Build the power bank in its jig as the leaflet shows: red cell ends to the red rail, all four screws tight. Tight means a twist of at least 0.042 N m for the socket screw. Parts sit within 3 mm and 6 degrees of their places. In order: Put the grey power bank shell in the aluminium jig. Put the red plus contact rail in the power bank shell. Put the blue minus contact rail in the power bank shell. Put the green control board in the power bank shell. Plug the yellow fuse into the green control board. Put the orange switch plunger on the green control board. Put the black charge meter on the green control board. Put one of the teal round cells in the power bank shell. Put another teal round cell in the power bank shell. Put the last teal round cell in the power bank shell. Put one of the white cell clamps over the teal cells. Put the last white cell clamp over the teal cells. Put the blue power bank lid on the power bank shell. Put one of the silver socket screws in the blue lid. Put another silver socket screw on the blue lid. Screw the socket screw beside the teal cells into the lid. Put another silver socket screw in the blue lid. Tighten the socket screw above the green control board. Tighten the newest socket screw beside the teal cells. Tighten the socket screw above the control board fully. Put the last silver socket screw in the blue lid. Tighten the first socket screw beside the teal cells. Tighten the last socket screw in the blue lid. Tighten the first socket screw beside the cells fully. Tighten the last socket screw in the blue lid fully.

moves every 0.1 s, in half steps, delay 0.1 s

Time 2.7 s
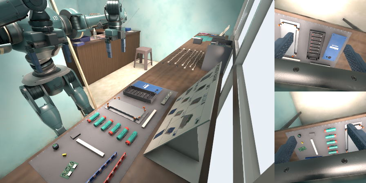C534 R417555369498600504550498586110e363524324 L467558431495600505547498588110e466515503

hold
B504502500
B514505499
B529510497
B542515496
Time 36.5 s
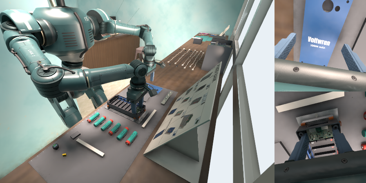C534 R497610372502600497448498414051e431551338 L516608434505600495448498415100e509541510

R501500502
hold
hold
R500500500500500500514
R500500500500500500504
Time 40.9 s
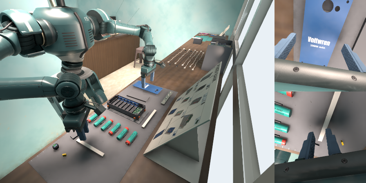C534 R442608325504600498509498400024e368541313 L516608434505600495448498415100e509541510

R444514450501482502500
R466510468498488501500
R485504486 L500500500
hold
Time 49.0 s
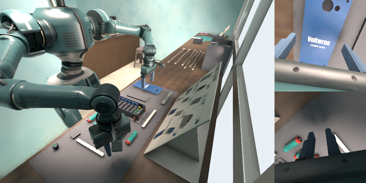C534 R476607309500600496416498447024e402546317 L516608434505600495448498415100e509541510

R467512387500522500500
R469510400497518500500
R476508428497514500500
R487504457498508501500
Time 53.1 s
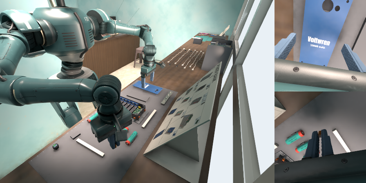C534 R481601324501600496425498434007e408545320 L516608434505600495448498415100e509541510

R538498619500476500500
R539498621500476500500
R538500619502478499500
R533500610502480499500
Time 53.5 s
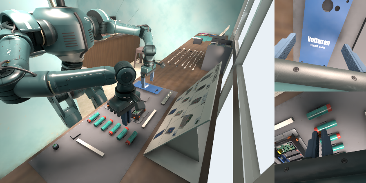C534 R489601349501600496437497422007e420547326 L516608434505600495448498415100e509541510

R529500594501482502500
R523500570500486500500
R515500544500490500500
R506500518
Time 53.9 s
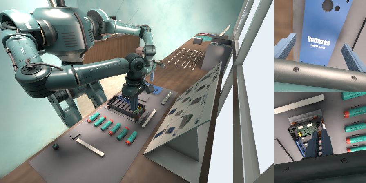C534 R494601366502600496447498415007e428547333 L516608434505600495448498415100e509541510

hold
R500500500
hold
R500502500
R502514499502494499500
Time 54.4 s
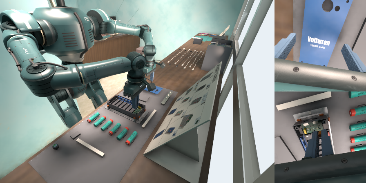C534 R495601368502600496448498415007e428548334 L516608434505600495448498415100e509541510

R504526499500490500500
R503530500500492500500
R501524502
R497516500
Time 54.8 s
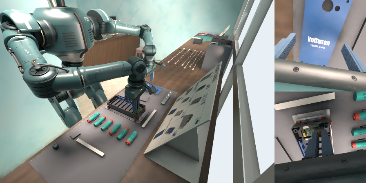C534 R495606368502600497453498412007e428550334 L516608434505600495448498415100e509541510

R497512500
R498510501
R500508500
R500506500
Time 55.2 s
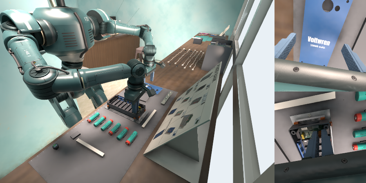C534 R495608368502600497452498412007e428551334 L516608434505600495448498415100e509541510

hold
hold
R500500500
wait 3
R500500500500500500504
hold
hold
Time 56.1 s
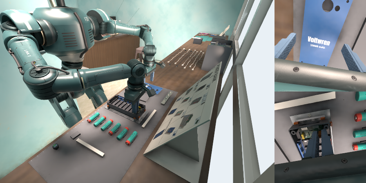C534 R495608368502600497452498412011e428551334 L516608434505600495448498415100e509541510

hold
R500496500
R501488502
R500480500
R497478500500498500500
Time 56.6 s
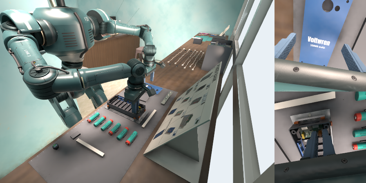C534 R495607368502600497452498412011e428550334 L516608434505600495448498415100e509541510

R487480492500492500500
R467490480500478500500
R443496465500464500523
R420500450500448500500
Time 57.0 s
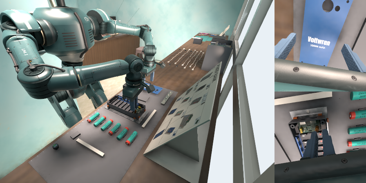C534 R490604365503600497462498407011e422548329 L516608434505600495448498415100e509541510

R404500443500436500500
R396500439500432503500
R393502438500430503500
R390506438501430502500
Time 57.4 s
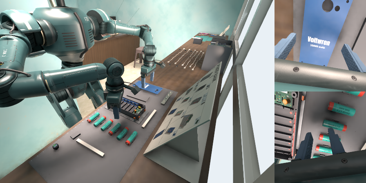C534 R470603352504600498506498400034e401546317 L516608434505600495448498415100e509541510

R390510438500430500500
R393512435500430500500
R396514436501430502500
R394518437501430502500
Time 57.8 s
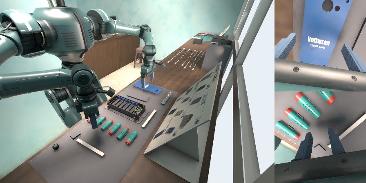C534 R447605338505600500554498416034e375542312 L516608434505600495448498415100e509541510

R397520440500432500500
R407520447498438501500
R425516457498448501500
R447512467501462502500
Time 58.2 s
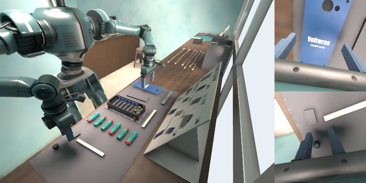C534 R427609325504600502586498449034e354536315 L516608434505600495448498415100e509541510

R469506479501478502500
R487502490
R496500498500498500500
hold
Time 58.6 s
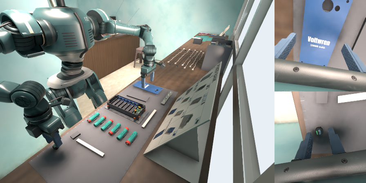C534 R421610322503600503592498462034e350534316 L516608434505600495448498415100e509541510

hold
R497510500
R493518500500498500500
R494520499
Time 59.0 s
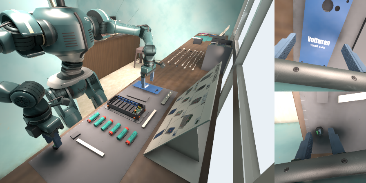C534 R421612322503600503593498462034e350534316 L516608434505600495448498415100e509541510

R497518500
R500514500
R500508500
hold
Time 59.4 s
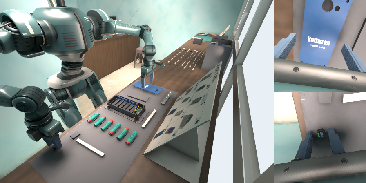C534 R420615321503600503593498463034e350535316 L516608434505600495448498415100e509541510

hold
R500500500500500500479
hold
hold
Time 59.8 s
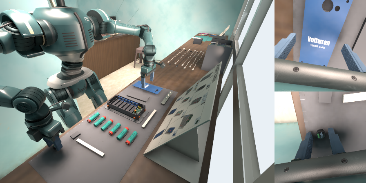C534 R420615321503600503593498463027e350535316 L516608434505600495448498415100e509541510

hold
hold
hold
R500500500500500500495
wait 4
R500486500
R501470502
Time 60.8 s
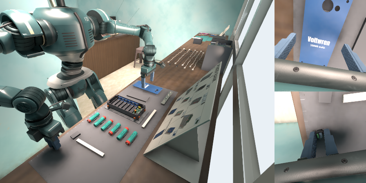C534 R420615322503600503593498463018e350535316 L516608434505600495448498415100e509541510

R506448505
R516436511
R538448524500502500500
R562470538500504500500
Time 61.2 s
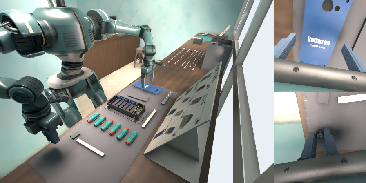C534 R422604323503600503593498463018e352534316 L516608434505600495448498415100e509541510

R585486549498506501500e596524477
R598494556500506500500e617524482
R607496562500506500500e624524488
R608498563500506500500
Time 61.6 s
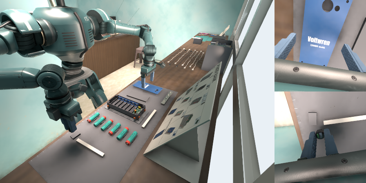C534 R440601334503600502591498459018e374539312 L516608434505600495448498415100e509541510

R608498563500506500500
R607498565500508497500
R607496565500508497500
R607498565499506498500
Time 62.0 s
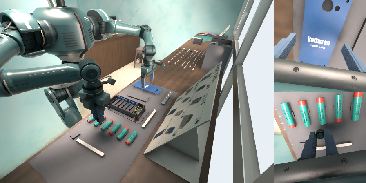C534 R463601347503600502589498454018e400544316 L516608434505600495448498415100e509541510

R605500566500506500500
R604502567500506500500
R597502562500506497500
R584502554500506497500
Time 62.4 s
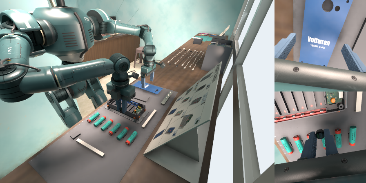C534 R485601361502600502587499450018e423545328 L516608434505600495448498415100e509541510

R562502538
R538502524499502498500
R518502511
hold
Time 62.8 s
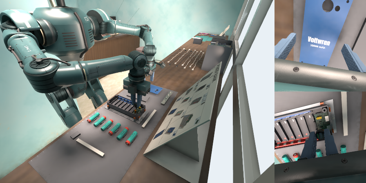C534 R496601369503600502585498448018e432545336 L516608434505600495448498415100e509541510

hold
hold
hold
R501512502
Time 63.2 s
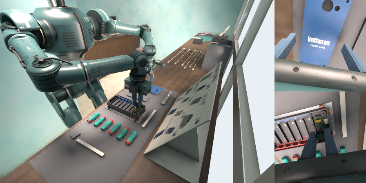C534 R497601369504600502585498448018e431545336 L516608434505600495448498415100e509541510

R504524505
R504528505
R501524502
R499516498
